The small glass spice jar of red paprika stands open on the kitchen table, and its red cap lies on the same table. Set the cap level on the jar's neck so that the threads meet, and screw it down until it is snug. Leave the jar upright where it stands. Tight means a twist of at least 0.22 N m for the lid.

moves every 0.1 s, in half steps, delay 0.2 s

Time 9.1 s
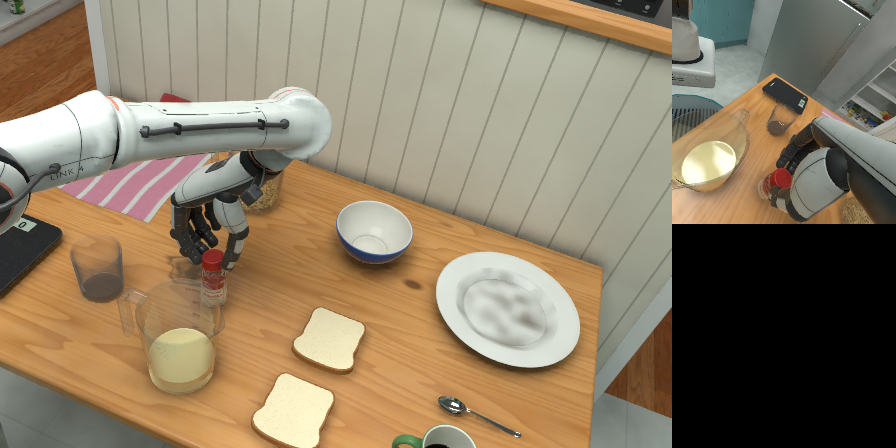C543 R475685425506599489407509536031t522540677i530591678m505592678r482587673l461590655e425598361

R498506501508500505500
hold
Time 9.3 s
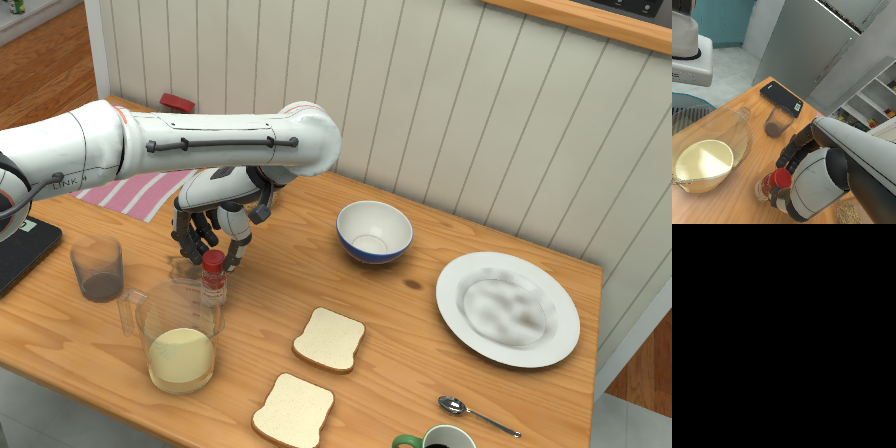C543 R476685425501600497407502536031t522540677i530592678m506592678r482587673l461590655e426598359

hold
R497498499
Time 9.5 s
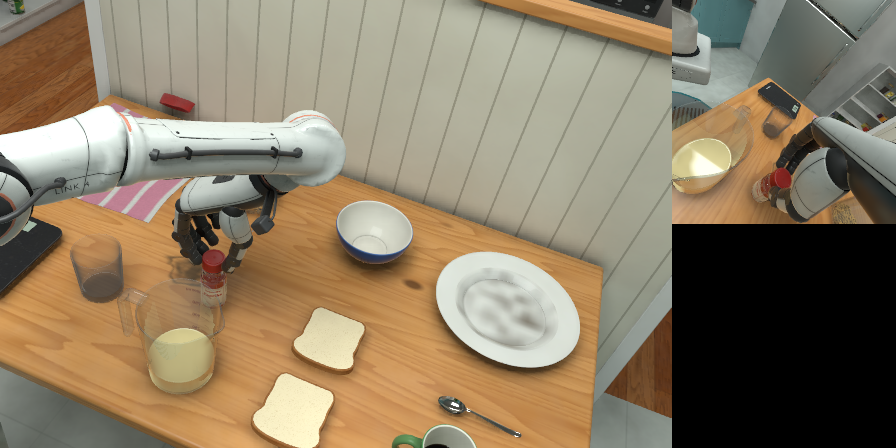C543 R476686425499600500407499536031t522539676i530592677m506592678r482587673l461590655e427598359

hold
R497500499t500511497i500495499
R499508498t501517496i500492499m500493498
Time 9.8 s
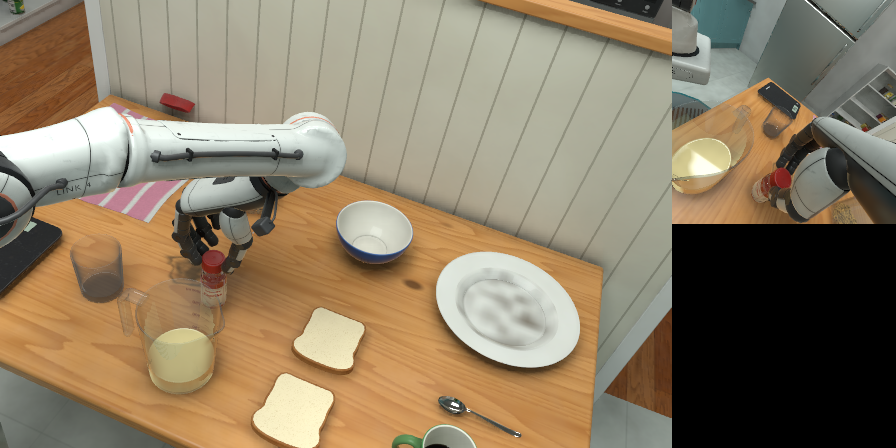C543 R476686425499600500407499536031t522540676i530592677m506592678r482587673l461590655e427598359

R499516498t501518495i500492498
R497520499i499491498m500492498r500499500l500499500
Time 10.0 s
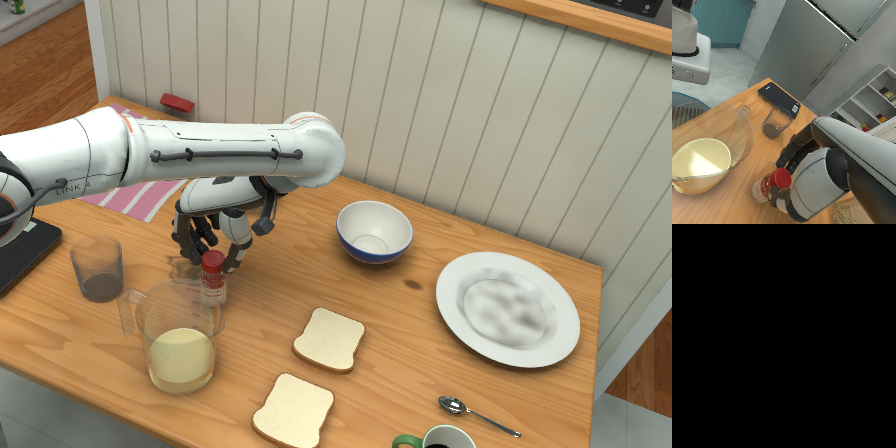C543 R475686425499600500407499536031t522540676i530592677m506592678r482587673l461590655e427598359

R497518499500504500500t501519495i499490497m501491497
R499518498500516500500t501522494i499489497
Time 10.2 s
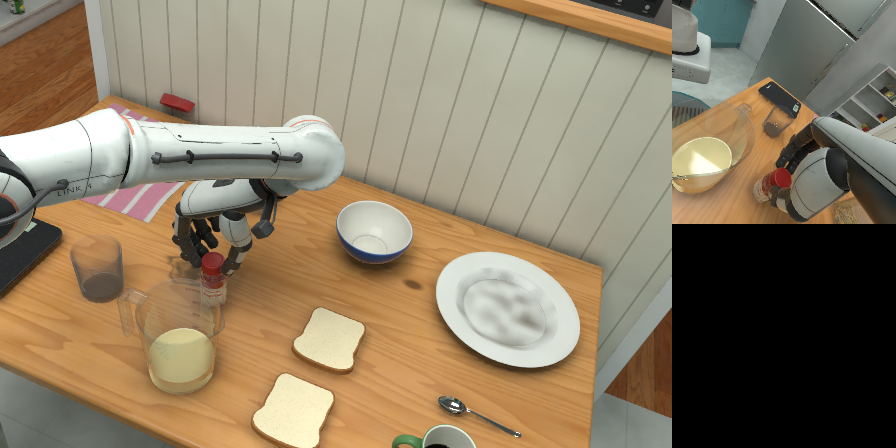C543 R476687425499600500407499536030t522541676i530591678m506592678r482587673l461590655e427598359

R499516498499534498500t502525493i499488497
R497514499499552498500m500492498
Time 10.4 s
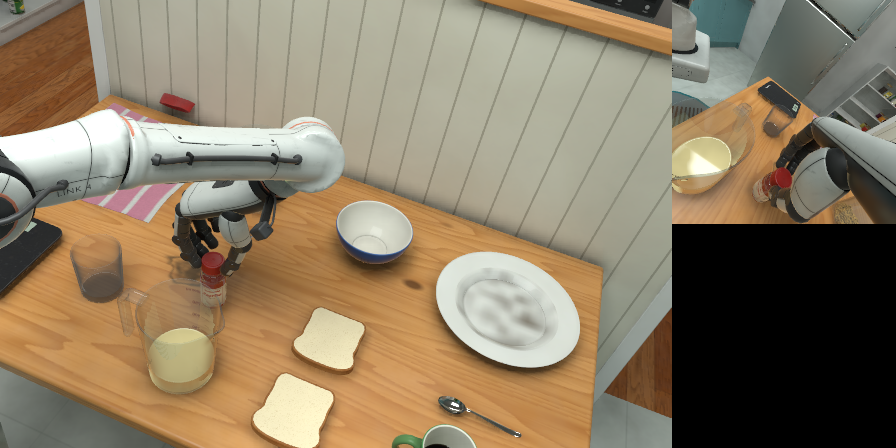C543 R475688425499600501407499537029t522540676i530591678m505591678r482586673l461589655e427598359

R496514500500562500500
R497514499500570500500
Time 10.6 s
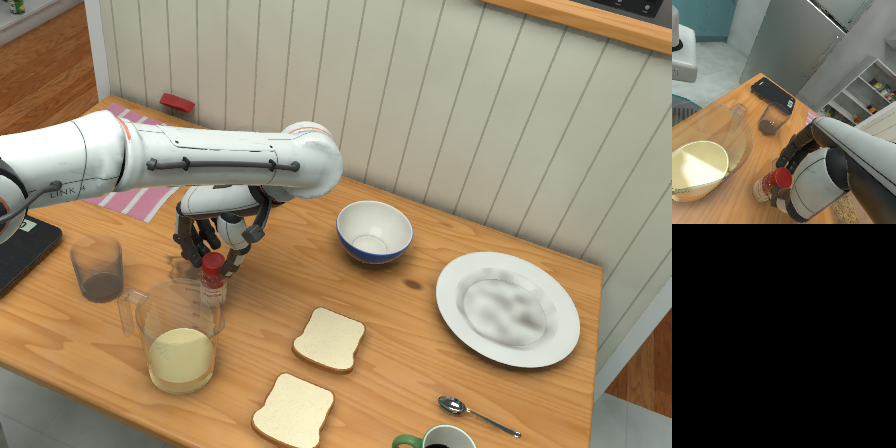C543 R475688425499600501410499544029t522540676i530590677m506591677r482586673l461589655e425596356

R497514499501572497500
R496514500501572497500
